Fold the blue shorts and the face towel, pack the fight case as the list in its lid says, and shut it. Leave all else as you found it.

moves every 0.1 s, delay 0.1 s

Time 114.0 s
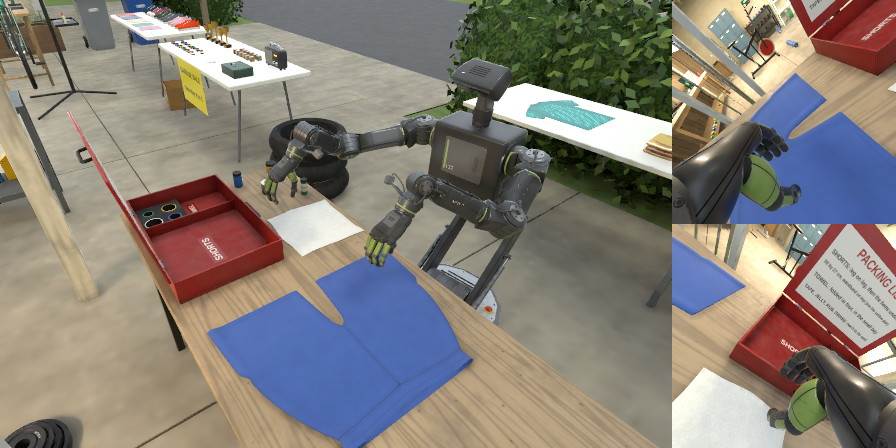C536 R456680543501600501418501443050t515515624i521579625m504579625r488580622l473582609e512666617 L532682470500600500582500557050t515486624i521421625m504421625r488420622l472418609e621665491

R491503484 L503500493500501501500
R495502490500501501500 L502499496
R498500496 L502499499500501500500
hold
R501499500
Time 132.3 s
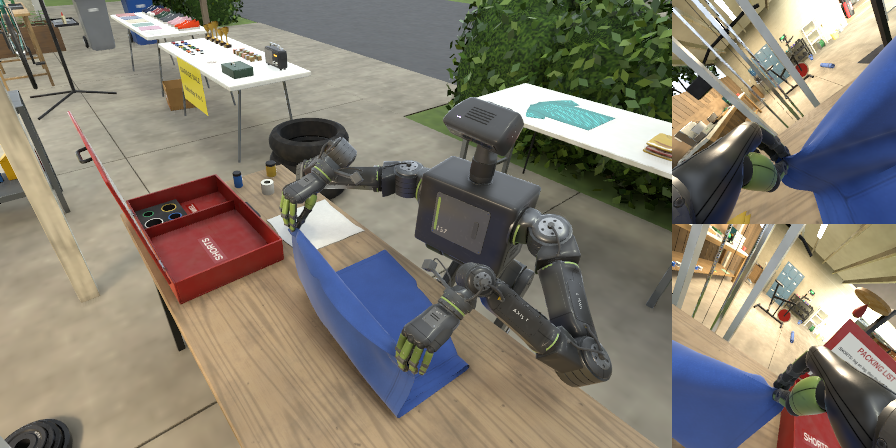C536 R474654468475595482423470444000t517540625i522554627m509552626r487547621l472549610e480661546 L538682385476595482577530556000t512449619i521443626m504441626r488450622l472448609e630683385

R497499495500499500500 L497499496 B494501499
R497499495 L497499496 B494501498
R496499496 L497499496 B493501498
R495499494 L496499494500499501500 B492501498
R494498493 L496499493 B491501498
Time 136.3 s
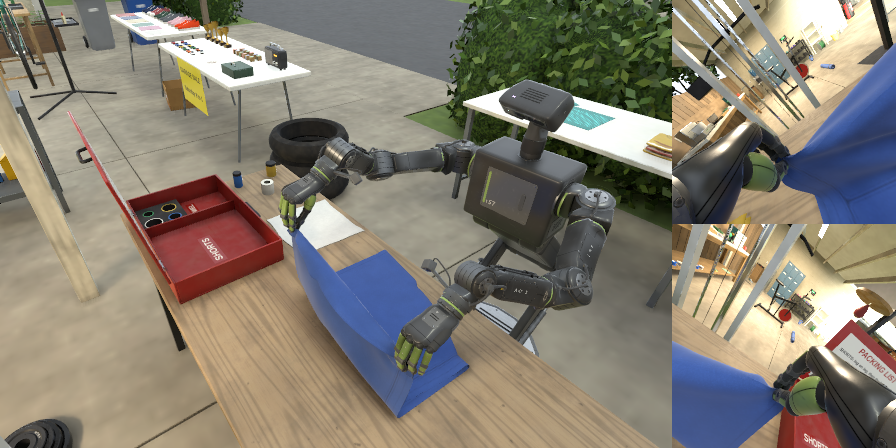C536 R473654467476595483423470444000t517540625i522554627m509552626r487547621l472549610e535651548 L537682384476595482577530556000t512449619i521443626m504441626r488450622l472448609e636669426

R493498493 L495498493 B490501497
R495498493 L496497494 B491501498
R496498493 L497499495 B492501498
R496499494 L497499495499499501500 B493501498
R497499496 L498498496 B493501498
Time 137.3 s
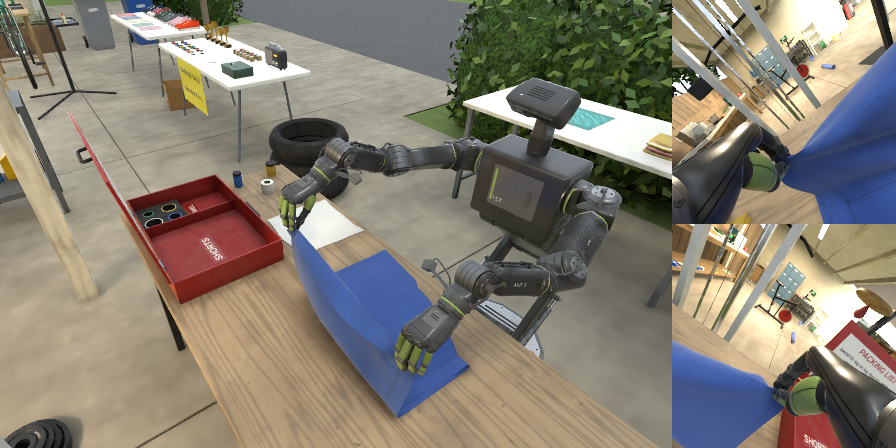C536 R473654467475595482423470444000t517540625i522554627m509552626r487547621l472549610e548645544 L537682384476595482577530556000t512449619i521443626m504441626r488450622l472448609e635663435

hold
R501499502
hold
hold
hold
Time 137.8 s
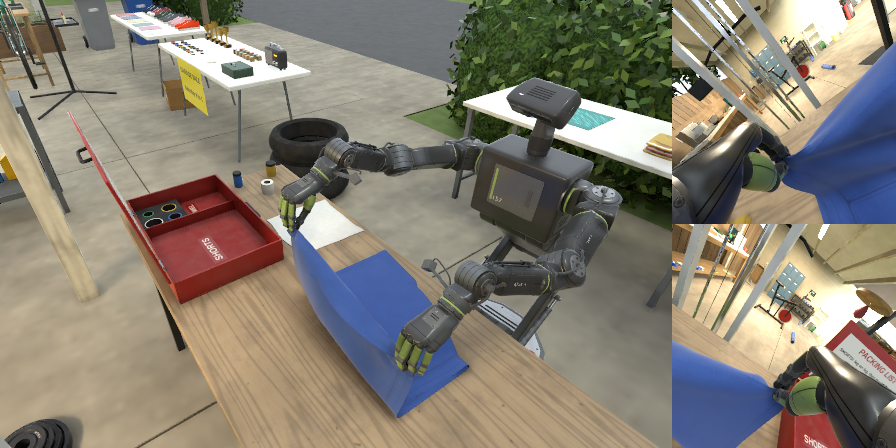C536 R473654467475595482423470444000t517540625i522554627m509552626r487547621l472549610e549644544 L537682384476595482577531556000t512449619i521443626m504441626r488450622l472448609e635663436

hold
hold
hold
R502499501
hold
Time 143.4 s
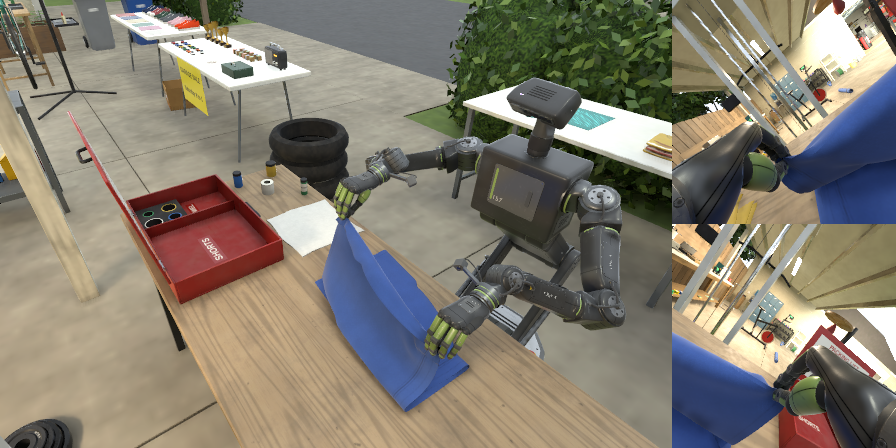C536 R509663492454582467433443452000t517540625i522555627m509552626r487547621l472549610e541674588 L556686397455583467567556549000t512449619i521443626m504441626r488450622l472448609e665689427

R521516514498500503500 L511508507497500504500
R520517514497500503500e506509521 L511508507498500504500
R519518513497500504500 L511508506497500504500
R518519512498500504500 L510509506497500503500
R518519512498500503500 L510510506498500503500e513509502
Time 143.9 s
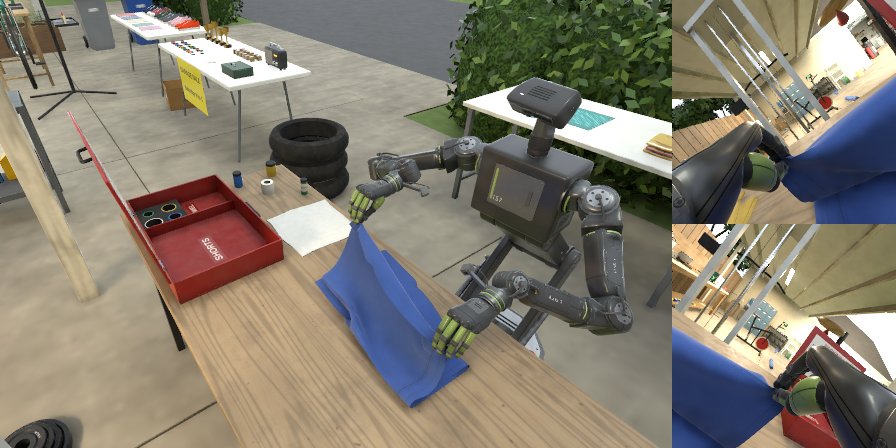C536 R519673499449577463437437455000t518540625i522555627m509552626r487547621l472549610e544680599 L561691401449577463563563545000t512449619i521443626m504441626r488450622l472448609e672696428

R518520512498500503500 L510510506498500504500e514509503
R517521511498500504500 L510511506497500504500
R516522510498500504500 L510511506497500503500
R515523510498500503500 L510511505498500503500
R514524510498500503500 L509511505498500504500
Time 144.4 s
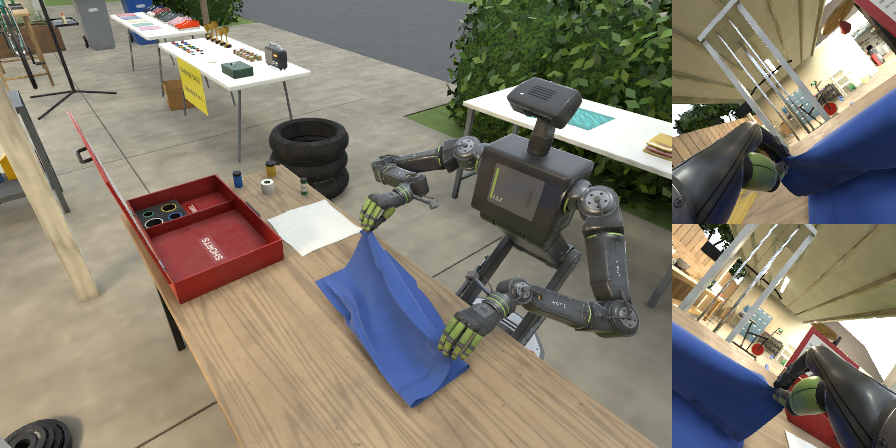C536 R527685505444572460441431457000t518541625i522555627m509552626r487547621l472549610e549686607 L566697404444572459559569542000t512449619i521443626m504441626r488450622l472448609e680702431

R513524509498500503500 L508512505498500504500
R513524508498500503500 L508512504498500503500
R512525508498500503500e510509512 L507512504497500503500
R511525507498500504500e509508511 L507513504497499503500
R509523506498500503500 L506512504498500503500
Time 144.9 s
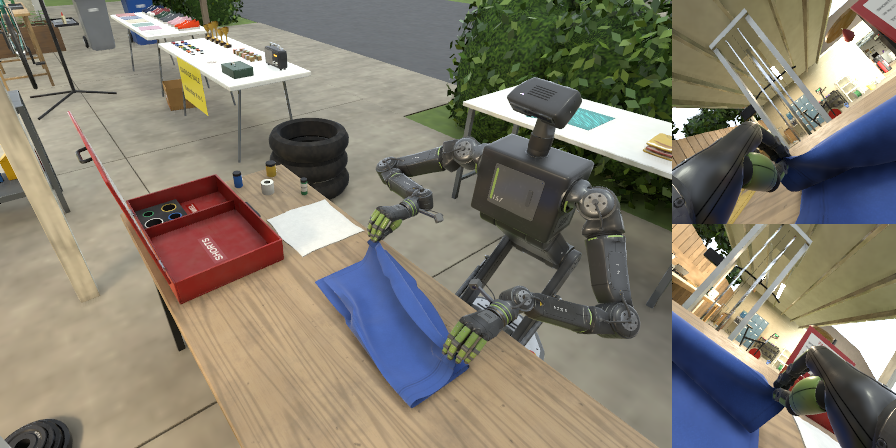C536 R534699509440567457446426460000t518541625i522555627m509552626r487547621l472549610e555692614 L570704406440567456554574539000t512449619i521443626m504441626r488450622l472448609e686709436

R507519505498500502500 L505510503498500503500
R505514504499500502500 L504507501
R504509503 L502505501
R502504501
R501501500499500500500 L501500500500500501500
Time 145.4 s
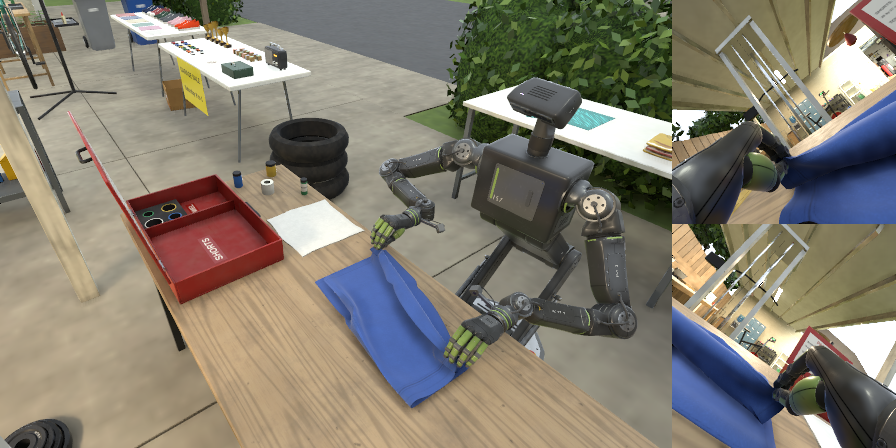C536 R536706511438565455448424462000t518541625i522555627m509552626r487547621l472549610e558695616 L571708407438565455552576538000t512449619i521443626m504441626r488450622l472448609e688712439

hold
hold
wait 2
R500499501
R499499501
hold
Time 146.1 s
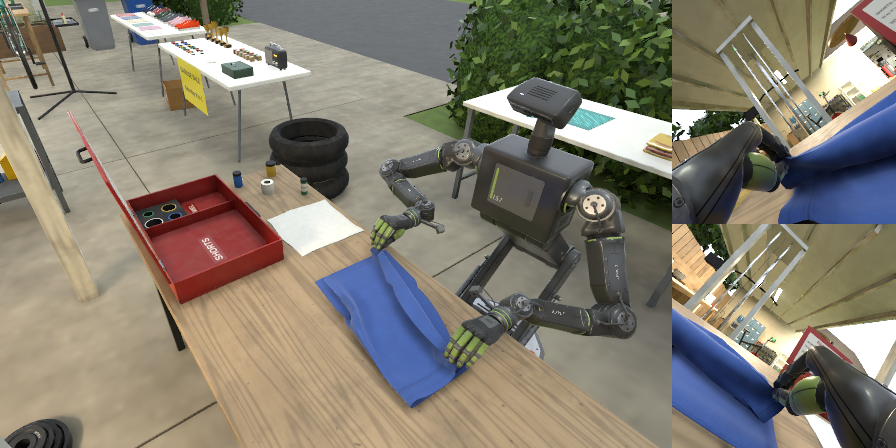C536 R536706511438564455448423462000t518541625i522555627m509552626r487547621l472549610e558695616 L571708407438564455552577538000t512449619i521443626m504441626r488450622l472448609e688713439

hold
hold
R501501501 L501500501
R501504501 L502501501
R501505501501500501500 L502501501
R501505501t504542474i496472486 L502501501t508473483i498525488
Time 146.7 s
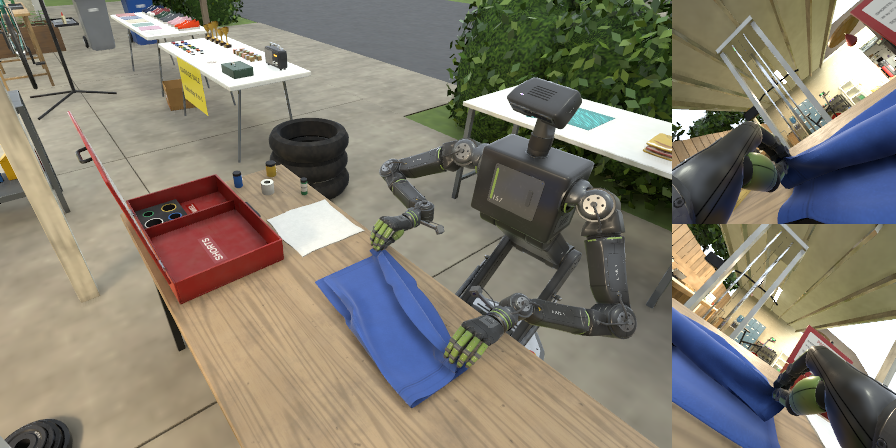C536 R536707511438564455448423462000t518541625i522555627m509552626r487547621l472549610e559695617 L571708407438564455552577538000t512449619i521443626m504441626r488450622l472448609e688713440

Rt502529484i497484493m496494495r499507501l499506501 Lt506485491i499516492m500508495r499494501l499494501
Rt499502497i499503499m495512501r499514501l498516501 Lt504511502i499498498m500495498r500488500l499487501
R501499500t498481500i500516499m498518500r499522501l499523500 Lt503529505i499485500m500486499r500479500l501482500
Rt498475501i501519499m498521499r500523500l501521499 Lt503534505i498482500m501485499l501484499
Rt498475501i500518498r501515499 Lt502529503i499484500m500488500r500490499
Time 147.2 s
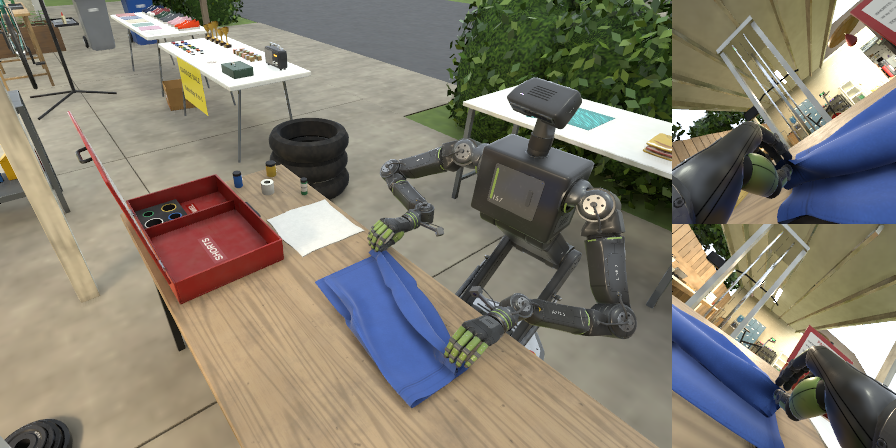C536 R536708511438564455448423462024t516529624i522568626m505568626r486567623l471570610e559696617 L572709407438564455552577538026t515471624i521431626m504430625r487432622l472431610e688713440

Rt499489500i500507499m499506499l502507499 Lt500511501i500494500m500495500r500494499l500492499
Rt500498500 Lt500501500m500499500r500496500
Ri500498500 Li500501500
Li500501500m500501500
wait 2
R501496501500500499500 L504499502500499499500t499500500
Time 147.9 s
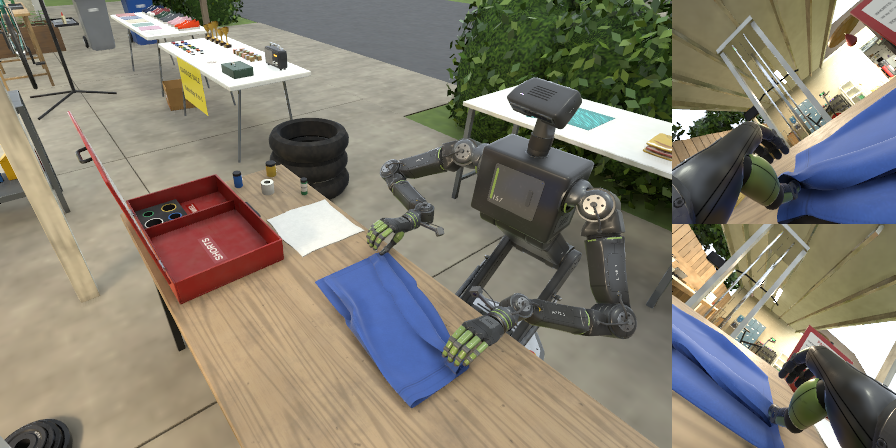C536 R536708511438564455448423462040t515519624i521574625m504574625r487574621l473577609e559696617 L572709407438564455552577538040t516481624i521425625m504426625r487425622l472423609e688713440

R502493502501500497500 L508498505501499498500
R503490503503500494500 L511497508502500497500
R503488502505500492500 L513495510503500496500e510490491
R502486500506501491500 L510491509505501493500
R501485497507502490500t500494500i500507500m500507500r500507500l500506500 L506487508506502491500t500506500i500494500m500493500r500493500l500493500
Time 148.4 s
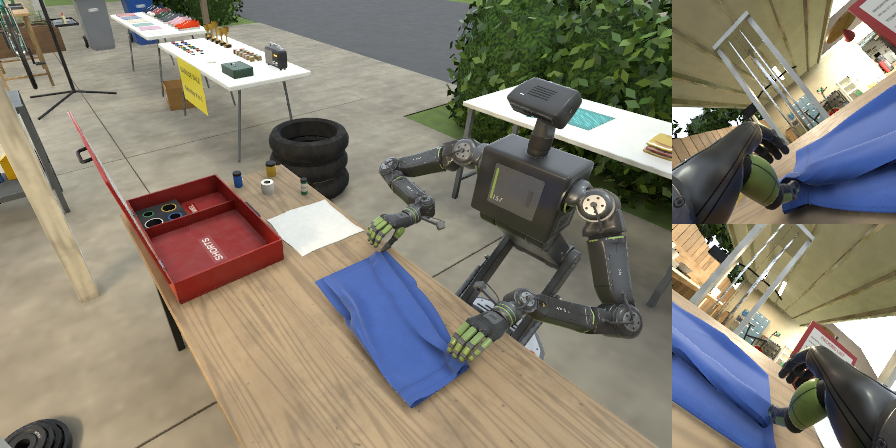C536 R537705512444572459441431458040t515519624i521574625m504574625r487575621l473577609e556692615 L576708411442569457556572541040t515481624i521426625m504426625r487425622l472423609e692709436

R500486494507502490500t500485500i500515500m500515500r500515500l500512500 L502484509507502489500t500515500i500485500m500485500r500485500l501487500
R500487492507502490500 L500483510508502489500l501489500
R500489491507502490500m500509500 L498483509508502489500m500491500
R500490490507502490500l500503499e487495472 L496486509508503489500
R500494490507503489500 L493490509507503489500l500499500
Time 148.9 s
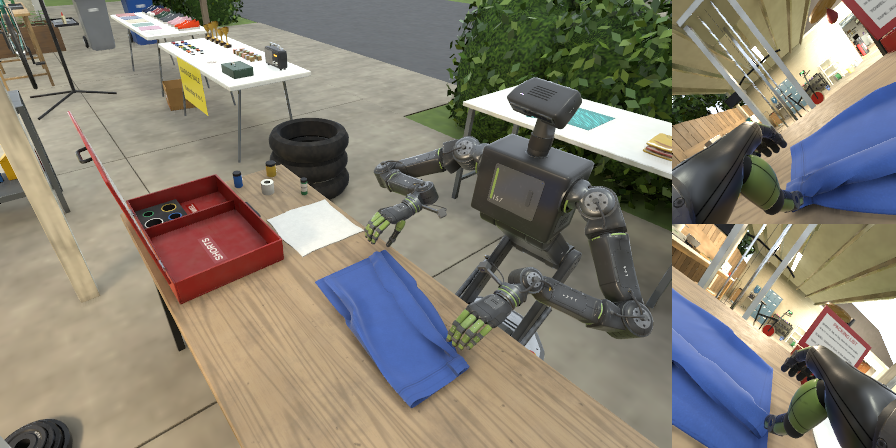C536 R537699508458586472428449452069t515505624i521589625m504589625r487589622l473589609e549691602 L577700416456584470570554547069t515495624i521411625m504411625r487411622l473411609e684699428

R500497491506503489500 L492494509506503489500
R500498490506503489500 L491497510506504488500l500499500
R499498489506504490500 L489498512506504488500l500499500
R499500488505504490500 L487499513506504489500
R499501487505503489500 L486500514506504489500
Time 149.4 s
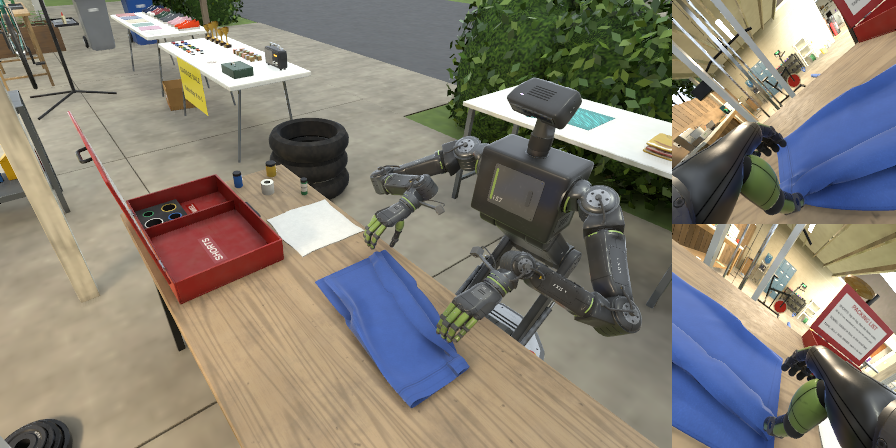C536 R537698503475596485417471452070t515504624i521589625m504589625r487589621l473590609e546690587 L572699422474595483582531548070t515496624i521411625m504411625r487410622l473409609e670693427

R499501487505503489500 L485500514506503489500
R499501487506504490500 L485500514506503489500
R500502488506504490500 L486502514506504489500
R500503489505503489500e499494479 L486502514506504489500
R500504490505503489500e497490484 L486503514506504489500
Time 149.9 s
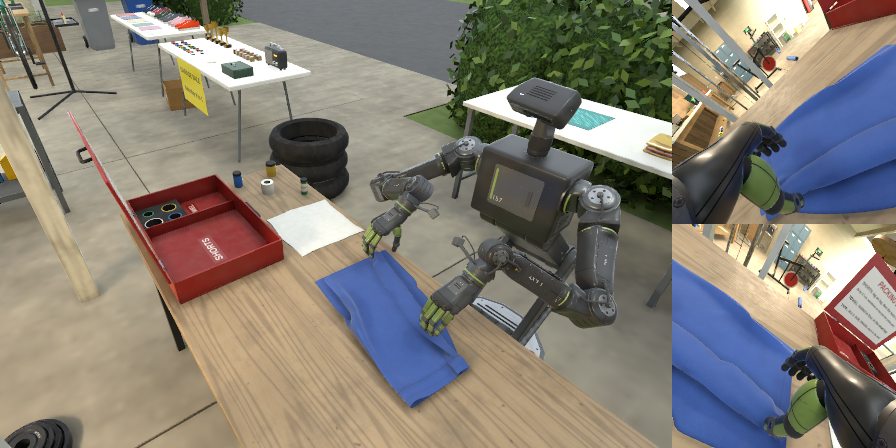C536 R537700496495600496410494456070t515504624i521589625m504589625r487589621l473590609e545688574 L564701429494600496590507544070t515496624i521411625m504411625r487410622l473410609e655687430

R500504492505504490500e496486486 L487504513506504489500
R501507494505504490500e496486490 L490507511505503489500
R501510495505503489500e497489493 L492510510505503489500
R501515496504503490500e498492496 L493514509504503490500
R501518498503502491500e498494500 L495517507503502491500
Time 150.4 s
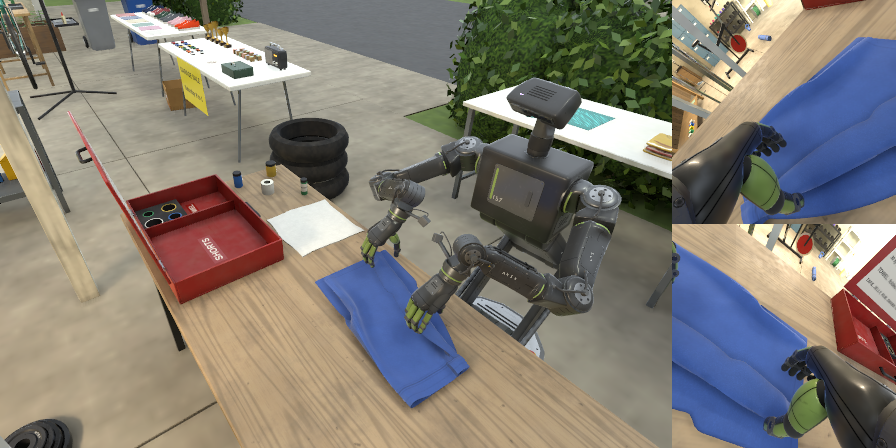C536 R538705493515599506409516463070t515504624i521589625m504589625r487589621l473590609e543682569 L559706436516599506591483537070t515496624i521411625m504411625r487410622l473410609e642682435

R501515499503501494500 L498515505502501494500
R501510499502501496500 L500510503502501496500
L500504502
hold
L501499500
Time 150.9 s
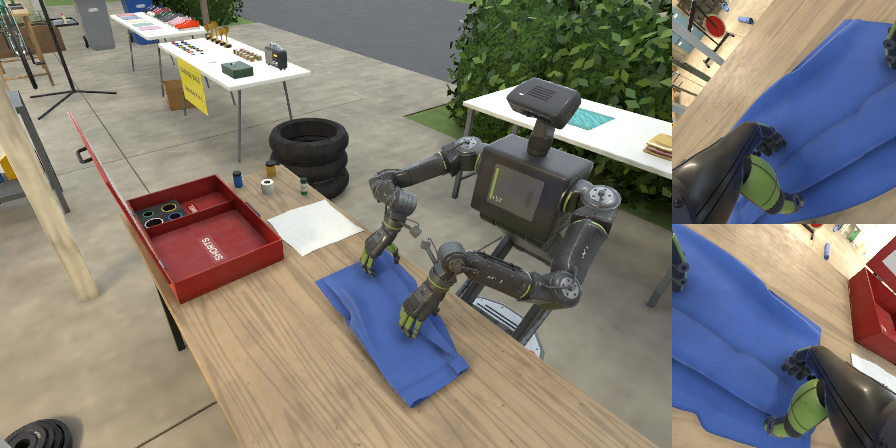C536 R538711492524597509410526465070t515504624i521589625m504589625r487589621l473590609e543682569 L558712438525596510590474535070t515496624i521411625m504411625r487410622l473410609e639682438

R500499501
hold
hold
R501500500 L501500500
R501502500 L501502500
R502502500 L502502500
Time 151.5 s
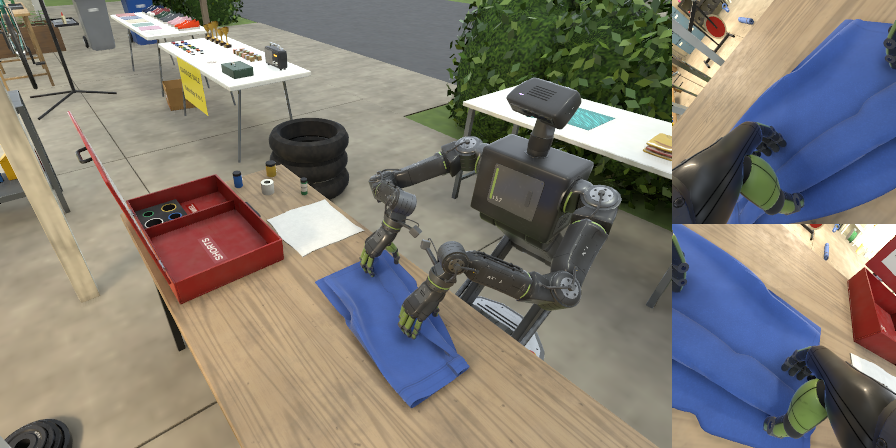C536 R538711492524597509410526465070t515504624i521589625m504589625r487589621l473590609e544682569 L558712438524597509590474535070t515496624i521411625m504411625r487410622l473410609e639683438

L502501500
R501500501 L501500501
R501500501
R501500500 L501500501
hold
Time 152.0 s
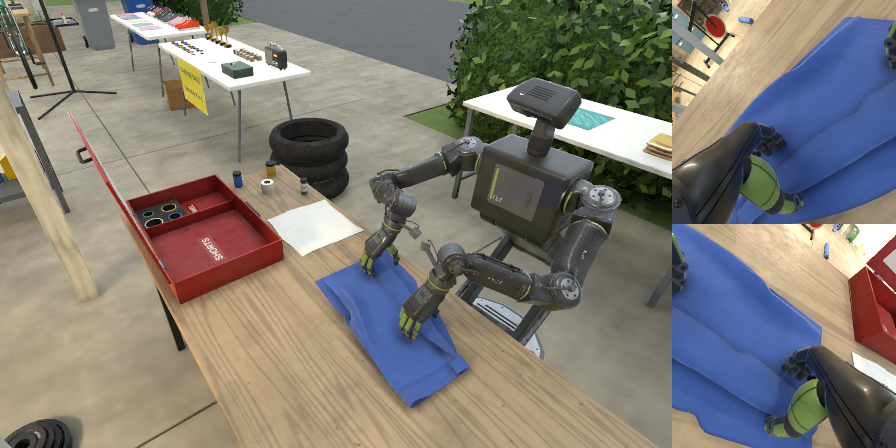C536 R538712492524597509410526465070t515504624i521589625m504589625r487589621l473590609e544683570 L558713438524596509590474535070t515496624i521411625m504411625r487410622l473410609e640683438

R502500500
L501500500
R501500501
hold
hold
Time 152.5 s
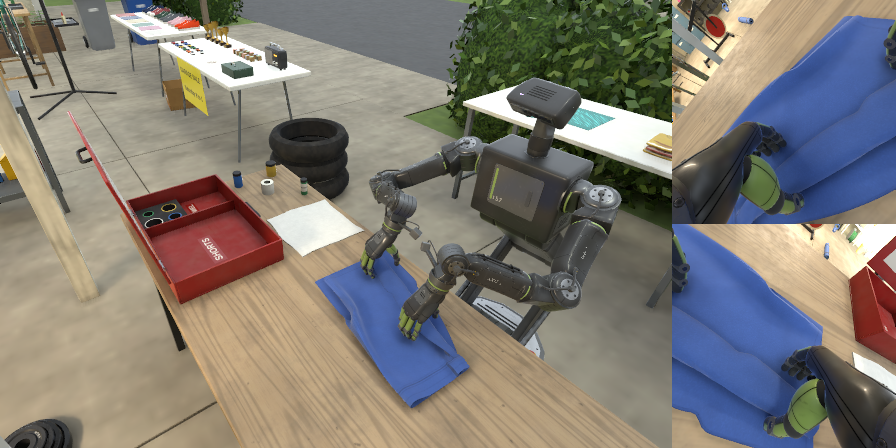C536 R538713492524597509410526465070t515504624i521589625m504589625r487589621l473590609e544683570 L558714438524597509590474535070t515496624i521411625m504411625r487410622l473410609e640683438

hold
R502499501 L503499501
R504500501 L504499501
R506500502 L505499502
R507499502 L507499503
R508499503 L509499503
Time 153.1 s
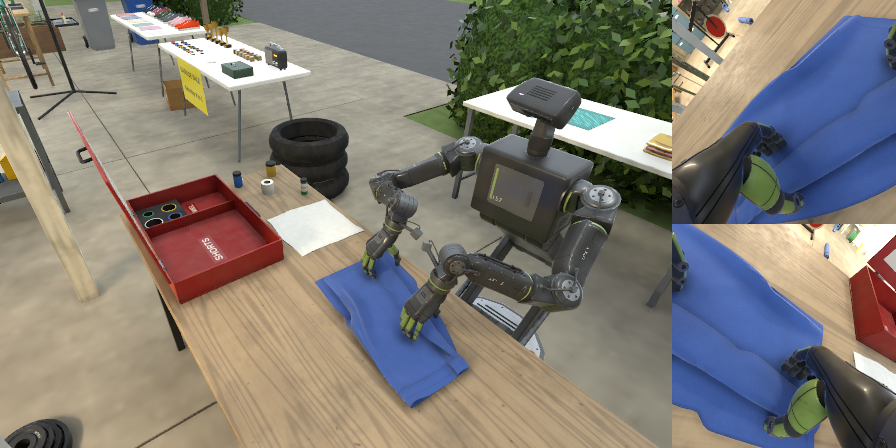C536 R539713493524597509410526465070t515504624i521589625m504589625r487589621l473590609e544683570 L559714438524597509590474535070t515496624i521411625m504411625r487410622l473410609e641684437

R509499503e498495502 L510499503
R509499503e497493503 L510499504
R508498503e498495502 L509498504
R509499504500500499500e498495503 L509499504
R509499504e498494503 L510499503
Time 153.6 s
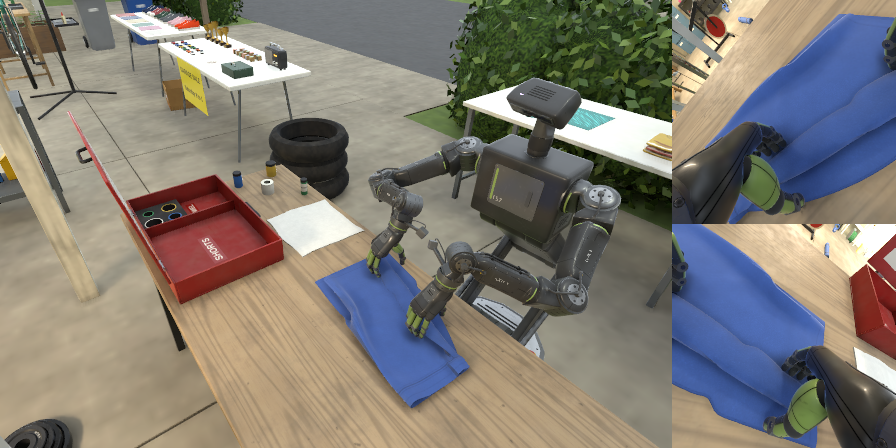C536 R544713494524597509410526465070t515504624i521589625m504590625r487589621l473590609e543681572 L564713440524597509590474535071t515496624i521411625m504411625r487410622l473410609e645686435

R509499503e498494502 L510499503
R509498503e498494501 L509499504
R508499503e498494502 L509499504
R509499503e498494502 L510499503
R509499503e498494502 L510499503
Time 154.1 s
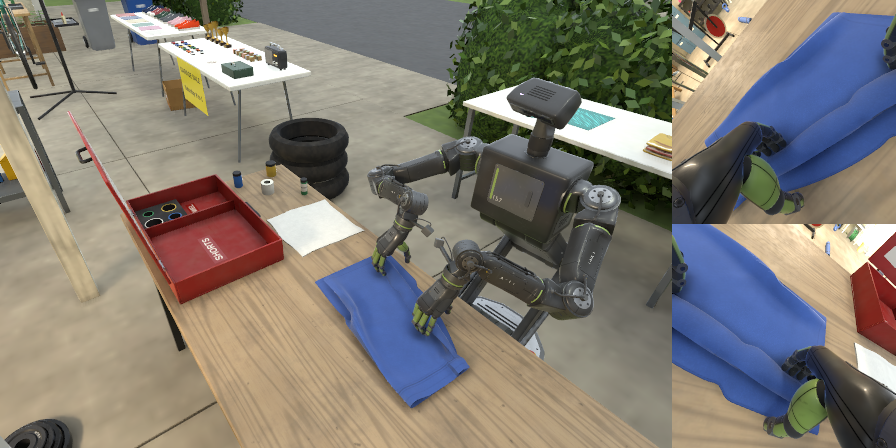C536 R548713496525597509410526465071t515504624i521589625m504590625r487589621l473590609e542678573 L569713442524597509590474535071t515496624i521411625m504411625r487410622l473410609e648688434

R508498503e498494502 L510499504
R507498503 L508498504
R506499503 L507499503
R505499502 L506499502
R504499501 L504499501
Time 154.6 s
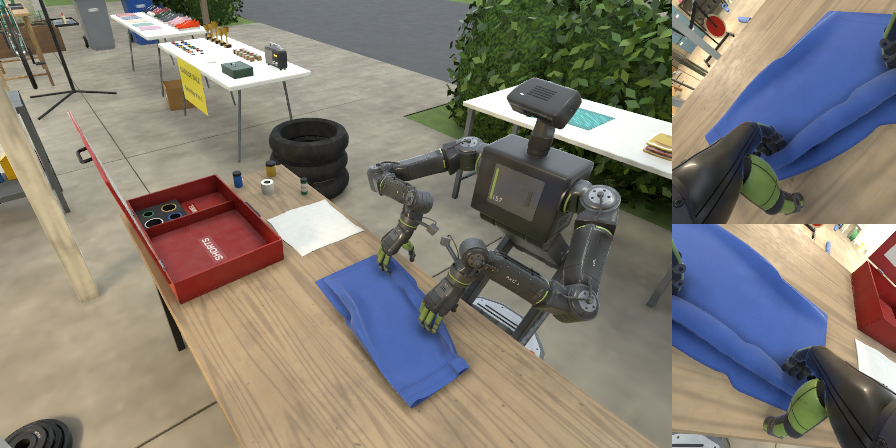C536 R552713497525596509410526465071t515504624i521589625m504590625r487589621l473590609e541677574 L573713444524597509590474535071t515496624i521411625m504411625r487410622l473410609e651689433

L502499501
hold
hold
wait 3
R503499501 L502499501
R505499502e498494502 L504499502
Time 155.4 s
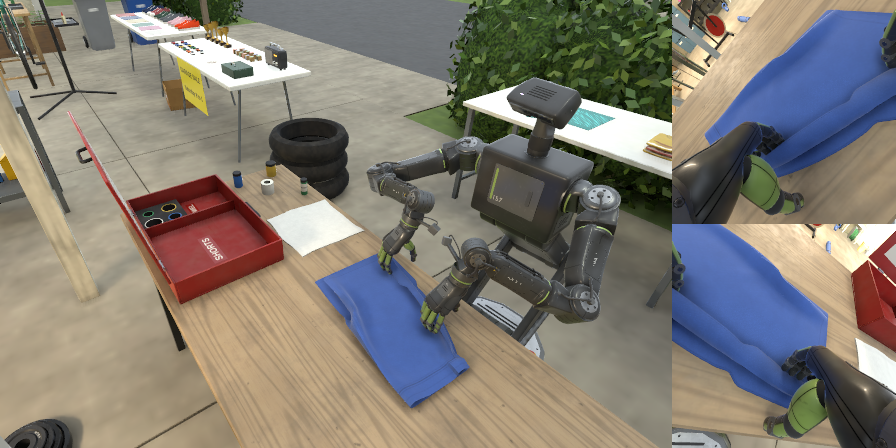C536 R553713498525596509410526465071t515504624i521589625m504590625r487589621l473590609e541677574 L573713444524597509590474535071t515496624i521411625m504411625r487410622l473410609e651690433

R508499503e498491501 L507499502
R509498504e498492501 L508499503
R512499505e499494500 L510499504
R513499505500500501500e499494499 L512499504500501500500
R513498505e499494499 L512498504
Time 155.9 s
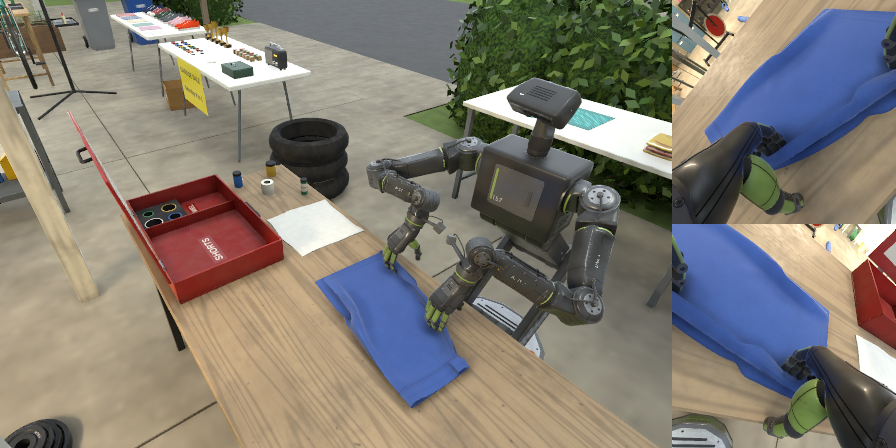C536 R558713500524597509410526466070t515504624i521589625m504590625r487589621l473590609e540673574 L578713445524597509590474535071t515496624i521411625m504411625r487410622l473410609e655691432

R513498505e499492498 L512499504
R514497505e498489499 L512497504
R514495505e498486498 L512495505
R511492504500499500500e498486499 L511493505500500501500
R508491503500498501500e498489500 L509491503499499501500
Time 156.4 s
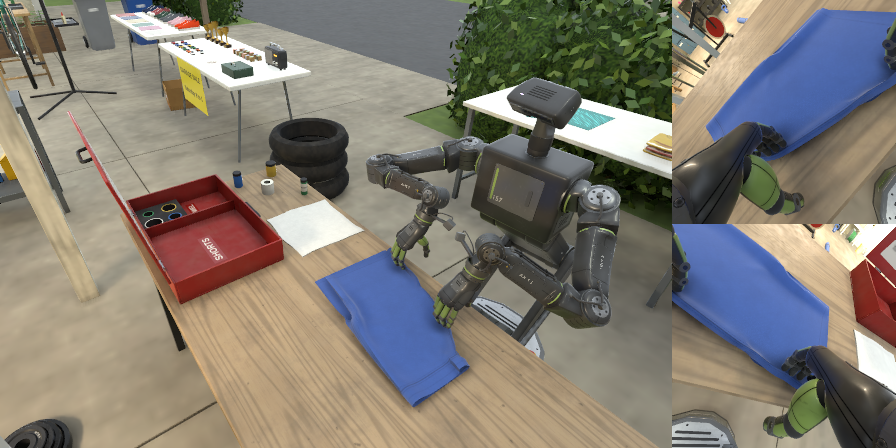C536 R564711502524597509410525465071t515504624i521589625m504590625r487589621l473590609e539667574 L584712448524597509590475534071t515496624i521411625m504410625r487410622l473410609e659692430

R505489502499498503500e499486498 L506488502499498502500
R503488501498497504500e499486500 L504487502499497504500e504493494
R502486501498496504500 L504486502498496505500e506489492
R502485501498497504500 L503485501498496504500e504489493
R502485501498497504500 L502486501498497504500
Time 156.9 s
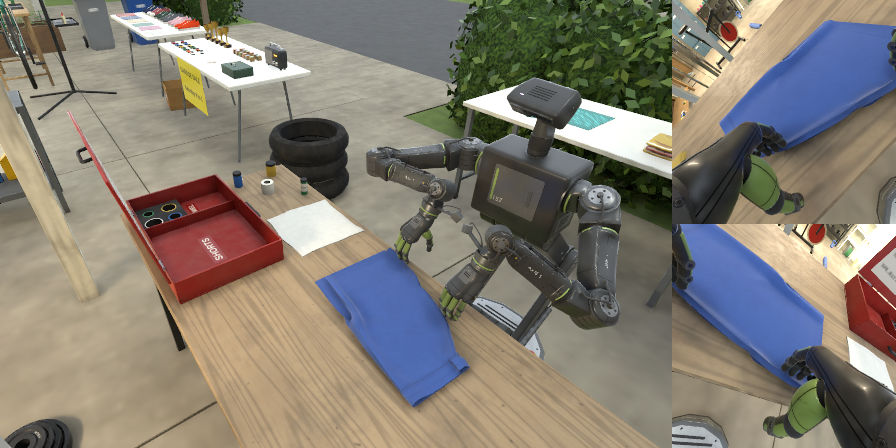C536 R565705503517598507410518460071t515504624i521589625m504590625r487589621l473590609e539660574 L586705448517598507590482540071t515496624i521411625m504410625r487410622l473410609e661688427

R502487501499497503500 L501488501499498503500
R501490501499498502500 L501490500499498502500
R501493500499499502500e499490499 L501493501
L501496501
R501498500 L501498500500500501500
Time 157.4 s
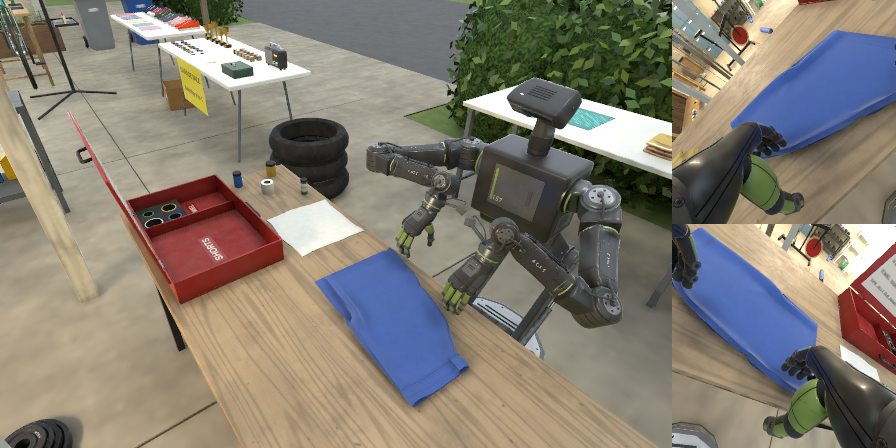C536 R565701503512599506411513457071t515504624i521589625m504590625r487589621l473590609e539656574 L586701449513599506589486543071t515496624i521411625m504410625r487410622l473410609e660686427

hold
hold
R501499501 L501499501
B500496500
B499488499
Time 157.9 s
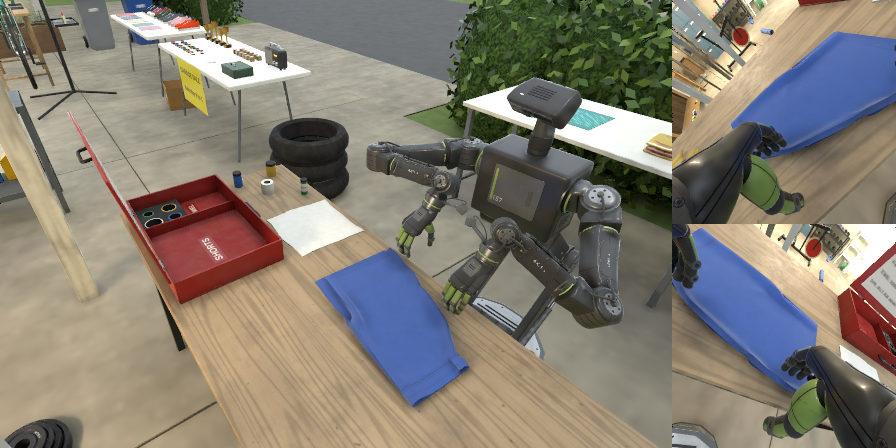C536 R565701503512599506411514457071t515504624i521589625m504590625r487589621l473590609e538656574 L586701448512599506589486543071t515496624i521411625m504410625r487410622l473410609e661686427

B498480499
B498472498
B498464497
B497457497
B497451497
